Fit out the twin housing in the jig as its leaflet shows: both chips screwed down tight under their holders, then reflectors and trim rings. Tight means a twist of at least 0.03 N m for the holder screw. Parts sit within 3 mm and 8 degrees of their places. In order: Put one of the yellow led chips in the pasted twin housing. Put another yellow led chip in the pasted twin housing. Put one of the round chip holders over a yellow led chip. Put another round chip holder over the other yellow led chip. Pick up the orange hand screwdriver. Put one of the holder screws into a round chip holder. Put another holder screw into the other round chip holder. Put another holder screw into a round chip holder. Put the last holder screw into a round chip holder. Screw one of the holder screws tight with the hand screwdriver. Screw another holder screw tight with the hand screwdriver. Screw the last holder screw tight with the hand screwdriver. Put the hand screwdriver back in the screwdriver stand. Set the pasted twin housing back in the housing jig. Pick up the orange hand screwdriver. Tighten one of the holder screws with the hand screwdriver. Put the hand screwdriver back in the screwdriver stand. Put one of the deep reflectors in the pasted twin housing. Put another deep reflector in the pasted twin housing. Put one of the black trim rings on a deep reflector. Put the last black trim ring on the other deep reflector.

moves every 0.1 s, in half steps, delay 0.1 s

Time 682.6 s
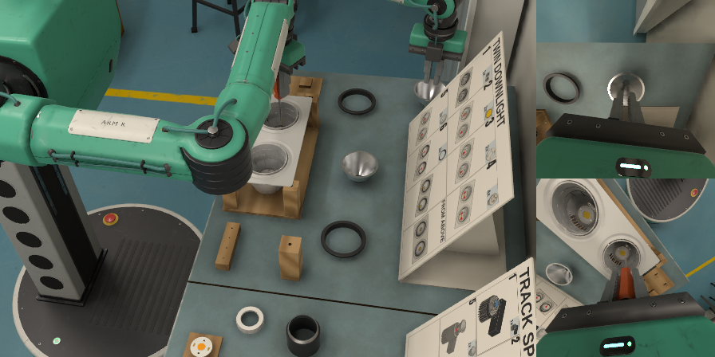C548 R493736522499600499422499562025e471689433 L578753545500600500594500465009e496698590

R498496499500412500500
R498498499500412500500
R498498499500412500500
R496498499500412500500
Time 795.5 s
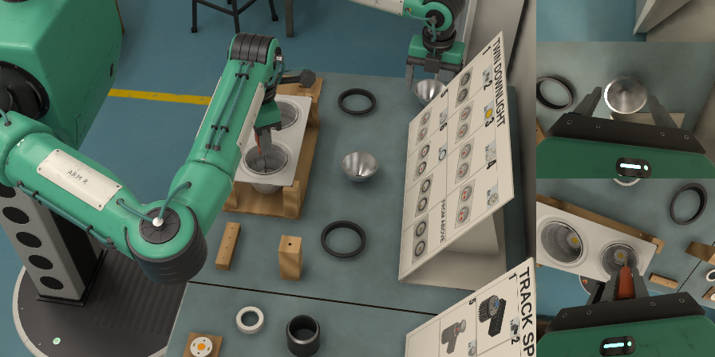C548 R486737484500600501531501405025e454696397 L578760545500600500594500465086e495703590

R498500499500512500500
R497498501500512500500
R498498499500512500500
R498500499500508500500
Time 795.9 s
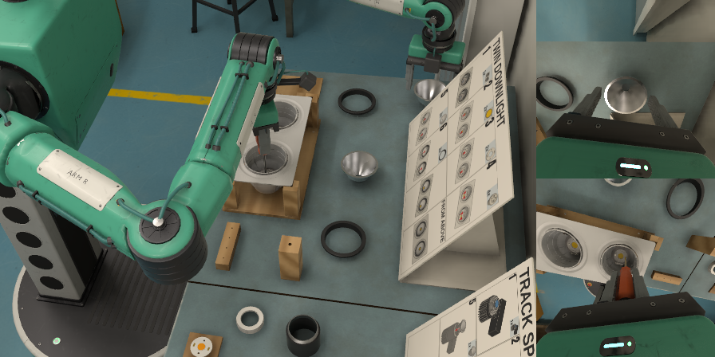C548 R486737484500600500522500402025e454696397 L578760545500600500594500465086e495703590

hold
hold
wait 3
R497502501
hold
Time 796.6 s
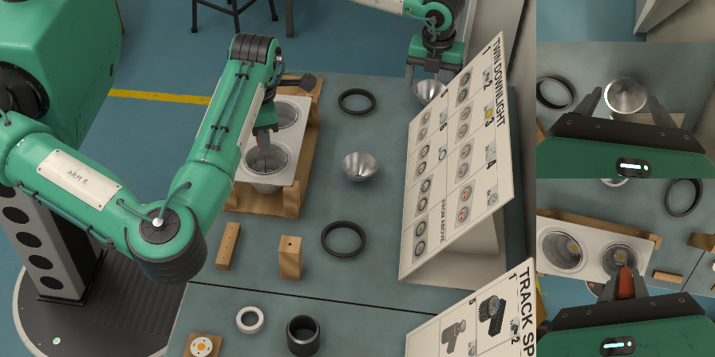C548 R486737484500600501520501402025e454696397 L578760545500600500594500465086e495703590

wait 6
R498504499
hold
hold
hold
hold
R497506501
R497506501500508500500
R497506501500520500500
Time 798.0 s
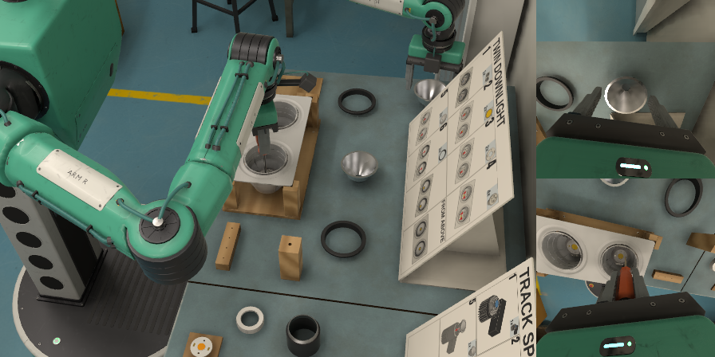C548 R486737484500600500519500402025e454696397 L578760545500600500594500465086e495703590

R498506499500530500500
R498506499500534500500
R498506499500528500500
R498506499500520500500
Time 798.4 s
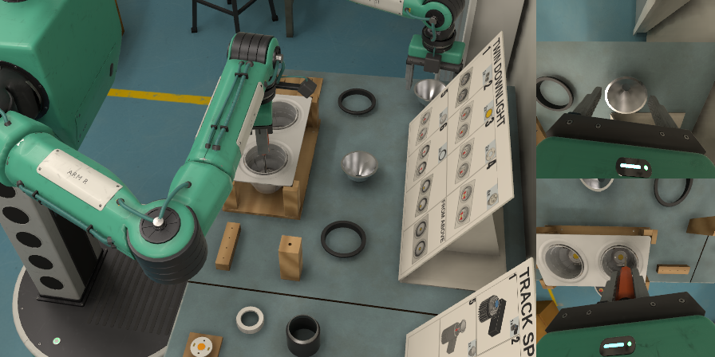C548 R486737484501600500498500400025e454696398 L578760545500600500594500465086e495703590

R498506499500514500500
R498506499500512500500
R498506499500510500500
R498506499500510500500
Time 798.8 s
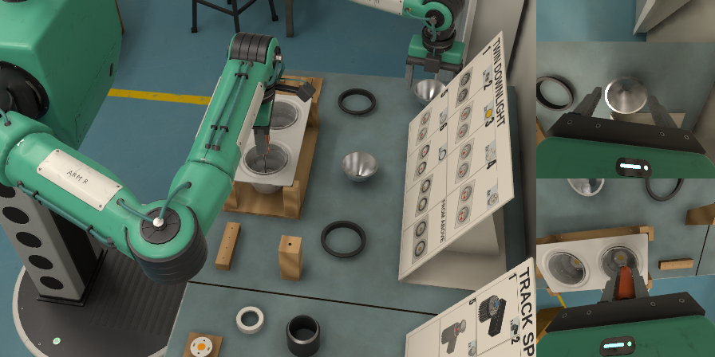C548 R486737484501600500488500401025e454696398 L578760545500600500594500465086e495703590

R498506499500512500500
R498506499500512500500
R498506499500512500500
R498506499500512500500
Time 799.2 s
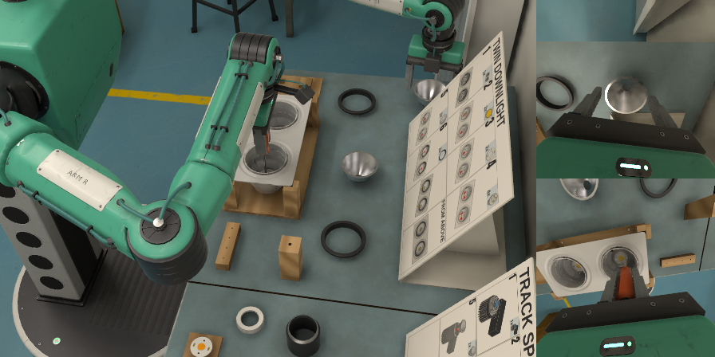C548 R486737484501600500481500402025e454696398 L578760545500600500594500465086e495703590

R498506499500510500500
R498506499500510500500
R498506499500516500500
R498506499500524500500
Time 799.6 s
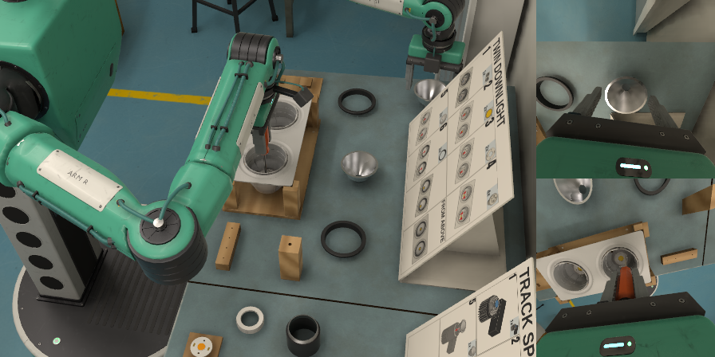C548 R486737484501600500473500404025e454697397 L578760545500600500594500465086e495703590

R498506499500530500500
R498506499500534500500
R498506499500534500500
R498506499500532500500
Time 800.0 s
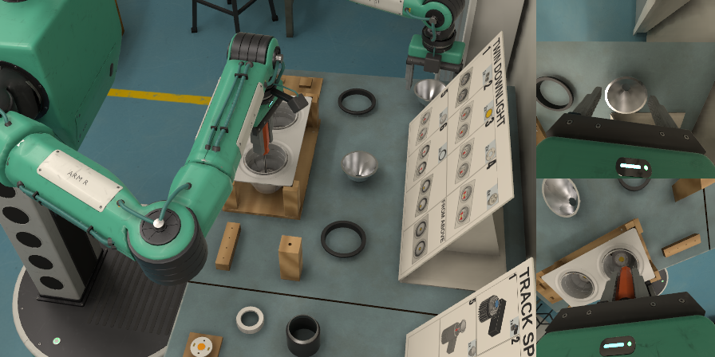C548 R486737484501600500452500412025e454697398 L578760545500600500594500465086e495703590

R498506499500532500500
R498506499500534500500
R498506499500534500500
R498506499500532500500
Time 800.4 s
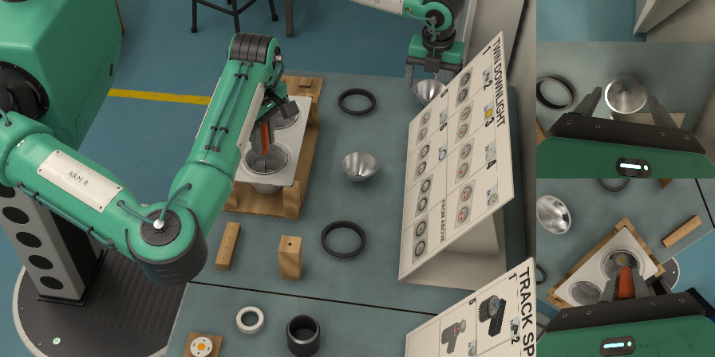C548 R486737484501600500433501426025e454697398 L578760545500600500594500465086e495703590

R498506499500532500500
R498506499500534500500
R497506501498534499500
R497506501498532499500
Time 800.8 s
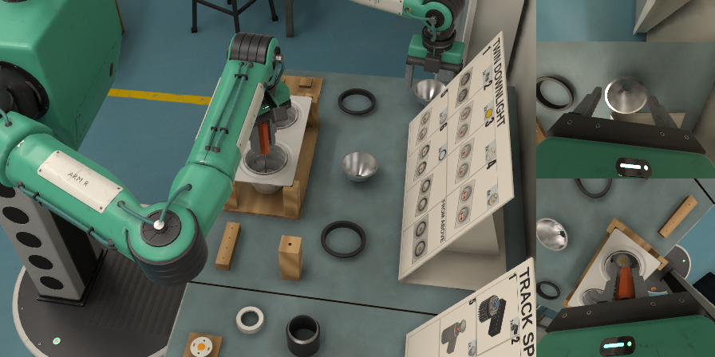C548 R486737484501600500417501444025e454698398 L578760545500600500594500465086e495703590

R498506499500532500500
R498506499500534500500
R498500499500524500500
R498496499500508500500
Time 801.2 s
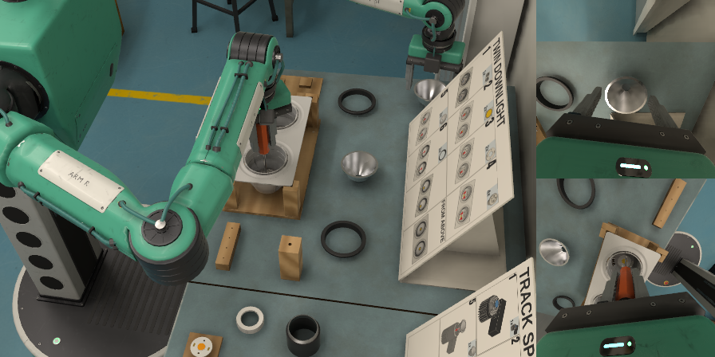C548 R486737484501600499407501464025e455698398 L578760545500600500594500465086e495703590

R498496499500496500500
R496496499501490498500
R496496499501492498500
R496494499
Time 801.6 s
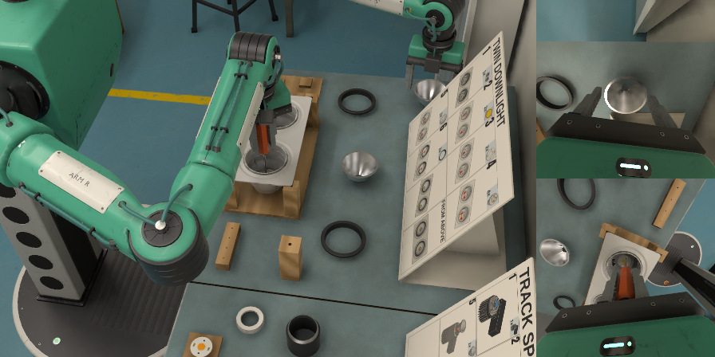C548 R486737484501600500408501461025e455698398 L578760545500600500594500465086e495703590

R498494499
R497494501
R497494501
hold
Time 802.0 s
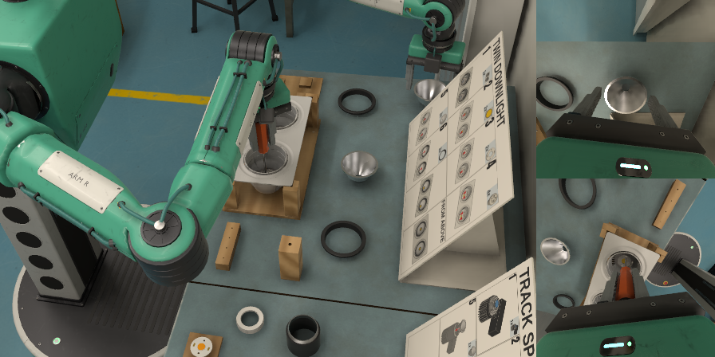C548 R486736484501600500408501461025e454697398 L578760545500600500594500465086e495703590

hold
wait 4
R500498500499500502500
R500498500499480502500
R497498501500444500500
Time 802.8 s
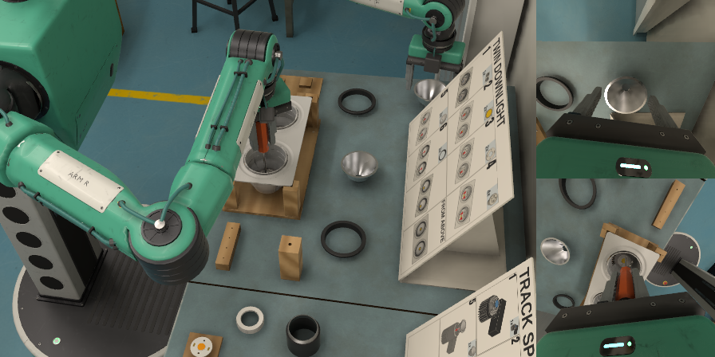C548 R486735484500600499409500460025e455697398 L578760545500600500594500465086e495703590

R497498501500418500500
R498498499500408500500
R498498499500408500500
R498498499500406500500
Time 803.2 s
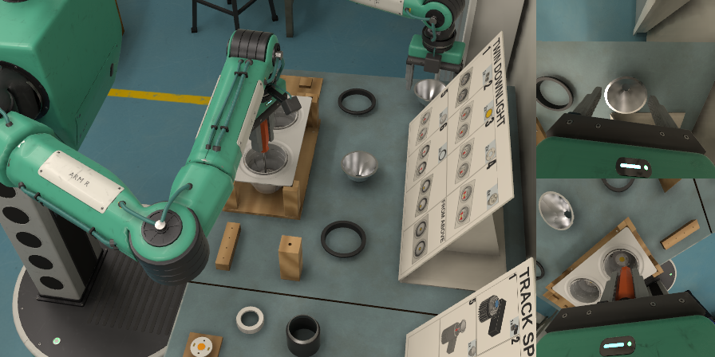C548 R486735484501600500447500415025e455698398 L578760545500600500594500465086e495703590

R498498499500406500500e500496500
R498498499500408500500
R496498499500408500500
R496498499500408500500
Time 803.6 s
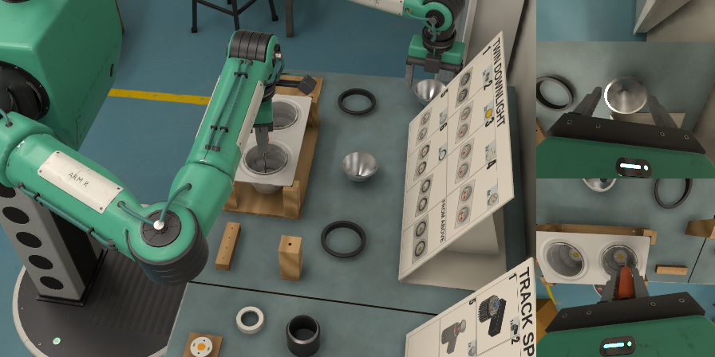C548 R486735484501600500512500401025e454697398 L578760545500600500594500465086e495704590

R498498499500408500500
R497498501500406500500
R497500503498408499500e503496503
R497500501498408499500
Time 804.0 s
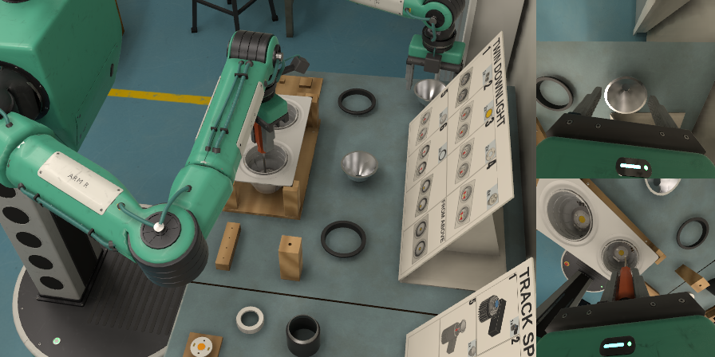C548 R486735483500600501572501431025e454698397 L578760545500600500594500465086e495704590

R498498499500406500500
R498496499500406500500
R498498499500408500500
R498498499500408500500
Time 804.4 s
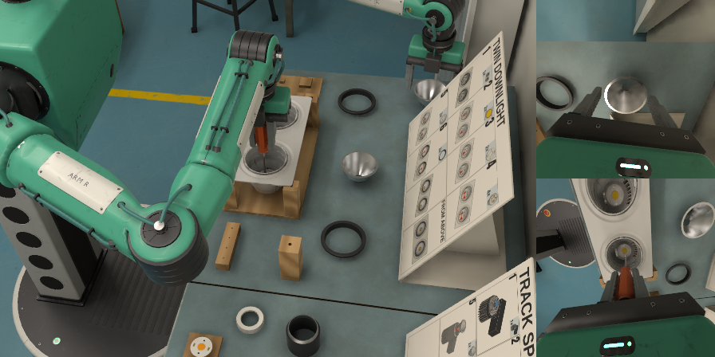C548 R486735483500600500600500492025e455698398 L578760545500600500594500465086e495704590

R498498499500408500500e501496503
R498498499500408500500
R499498502500408500500
R499498502500406500500
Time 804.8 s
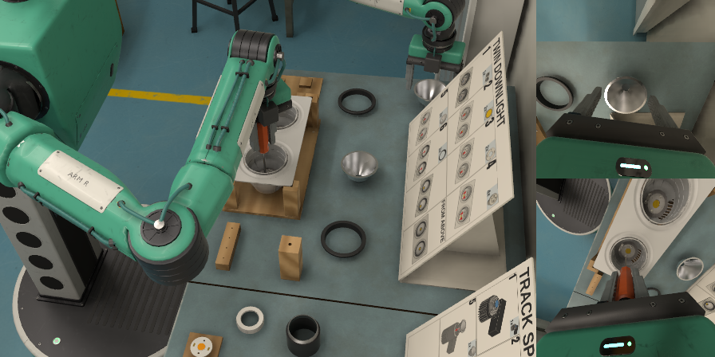C548 R486735483499600500583501556025e455697398 L578760545500600500594500465086e495703590

R498498499500408500500
R498498499500406500500
R497498501500406500500e500496500
R496498500501408498500
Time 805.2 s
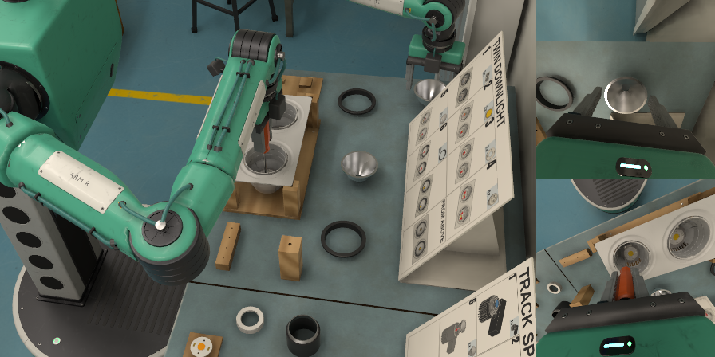C548 R486735483499600499528501596025e455698398 L578760545500600500594500465086e495704590

R496500500501408498500
R498500499500408500500
R500498500500428500500
R498498499500464500500
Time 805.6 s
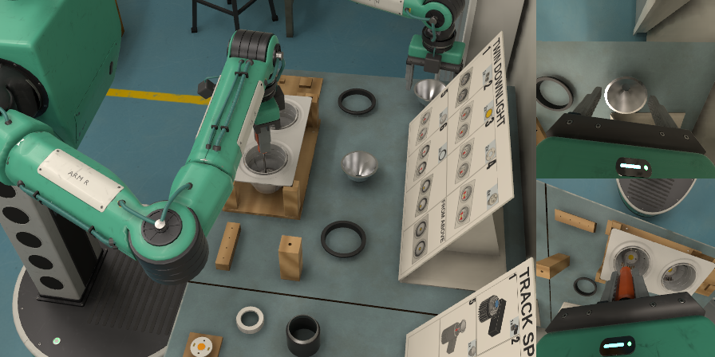C548 R486735483500600499463501593025e455697398 L578760545500600500594500465086e495703590

hold
hold
hold
R499498502500500500500
hold
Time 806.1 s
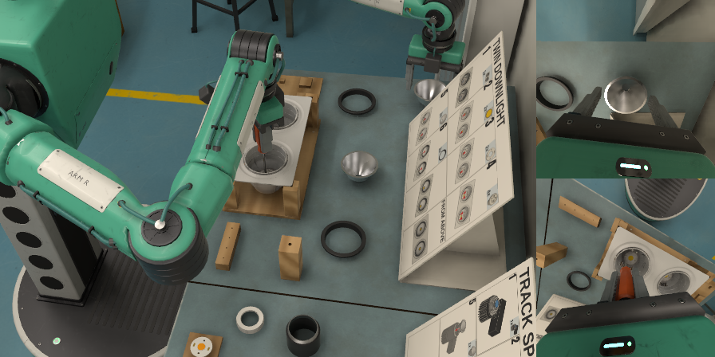C548 R486736483500600499455501589025e455697398 L578760545500600500594500465086e495703590

R498498499
hold
hold
R497498501
hold
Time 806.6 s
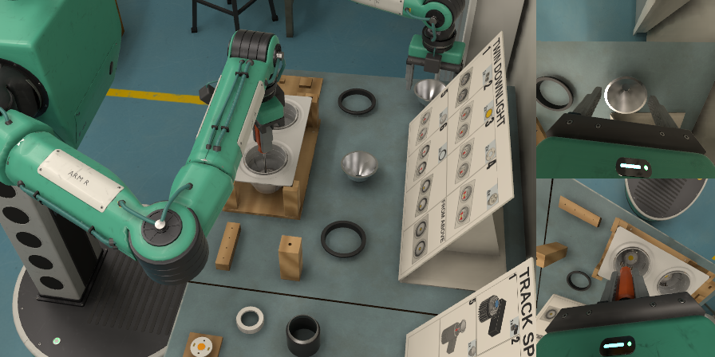C548 R486736483500600499455500589025e455697398 L578760545500600500594500465086e495703590

R497498503
hold
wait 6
R498500499
R498502499
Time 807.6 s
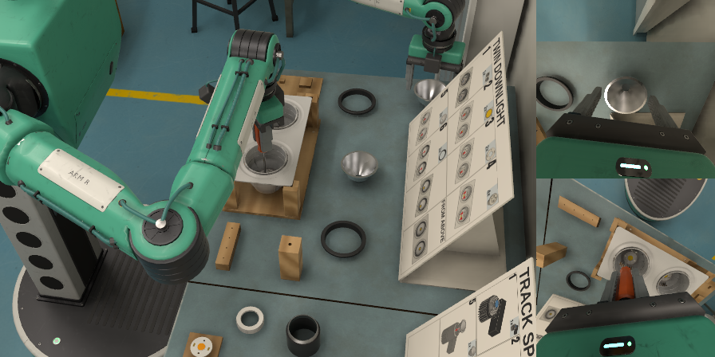C548 R486736484500600499455500589025e455697398 L578760545500600500594500465086e495703590

R498504499
R497504501
R497504501
R497502501
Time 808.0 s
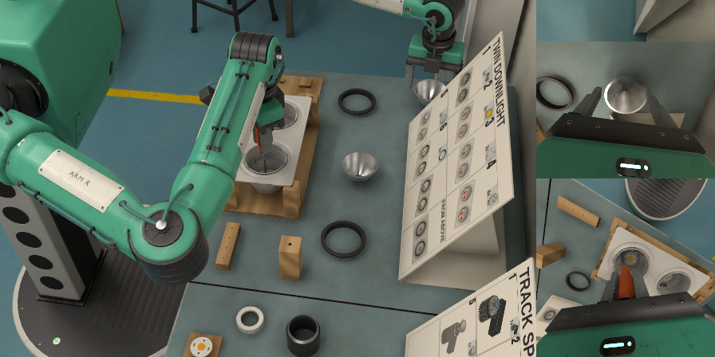C548 R486737484500600499455500589025e455698398 L578760545500600500594500465086e495703590

R498502499
R498504499
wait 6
R498506499
R498506499500512500500
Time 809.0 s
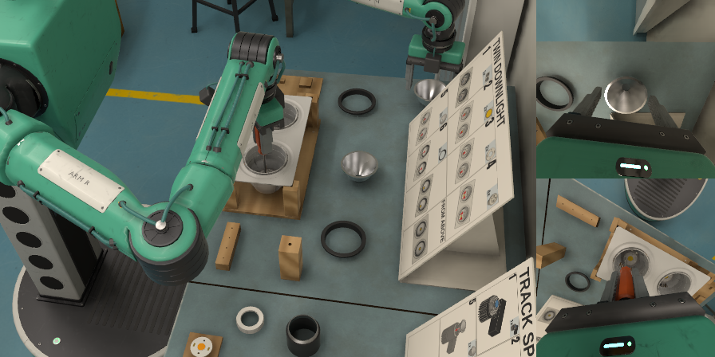C548 R486737484500600499455500589025e455698398 L578760545500600500594500465086e495703590

R498506499500536500500
R498506499500554500500
R498506499500560500500
R498506499500550500500
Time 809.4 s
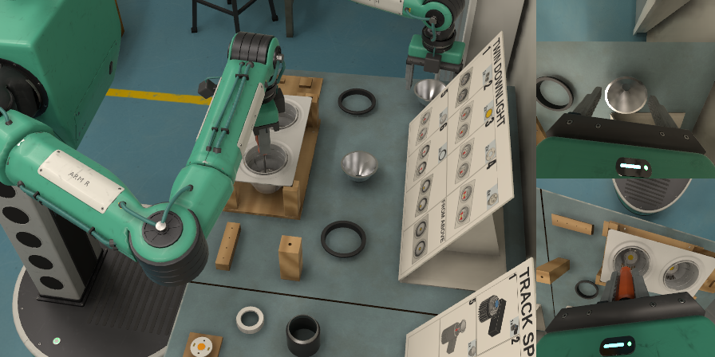C548 R486737484500600500481500598025e455699398 L578760545500600500594500465086e495703590

R498506499500536500500
R498506499500526500500
R498506499500522500500
R498506499500520500500
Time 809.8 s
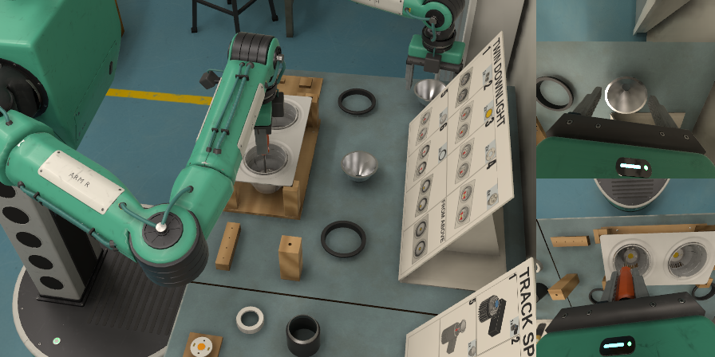C548 R486737484500600500505500600025e455699398 L578760545500600500594500465086e495703590

R497506501498520499500
R497506501498520499500
R498506499500520500500
R498506499500520500500
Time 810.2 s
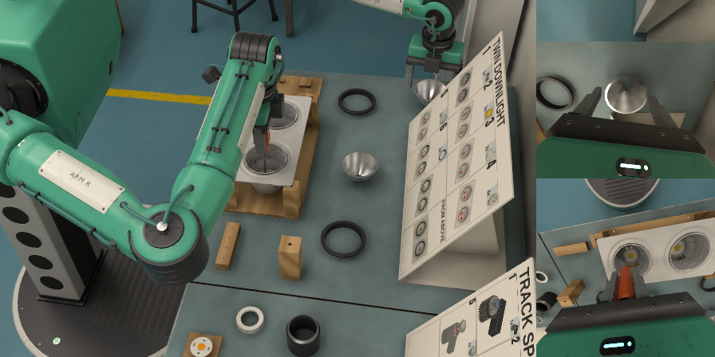C548 R486737484500600499520501598025e455699399 L578760545500600500594500465086e495703590

R498506499500520500500
R498508499500520500500
R498506499500520500500
R498506499500530500500
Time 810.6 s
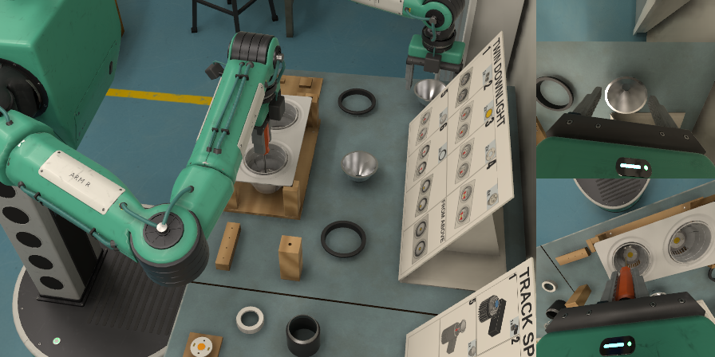C548 R486737484500600500533500594025e455700398 L578760545500600500594500465086e495703590

R498506499500544500500
R498506499500556500500
R498508499500560500500
R496506499500560500500
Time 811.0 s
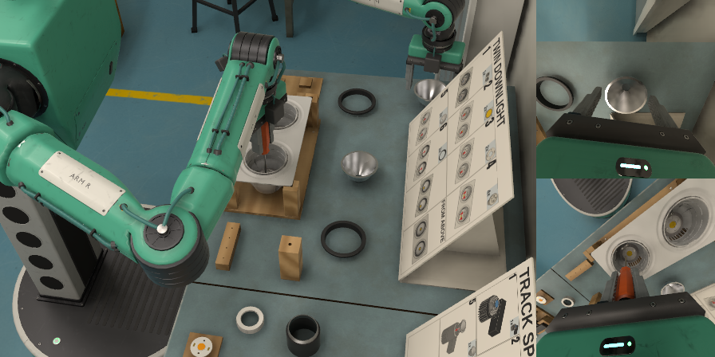C548 R486737484500600500562500578025e455700398 L578760545500600500594500465086e495703590

R496506499500560500500
R496506500500560500500
R498506499499562502500
R497506501499560502500
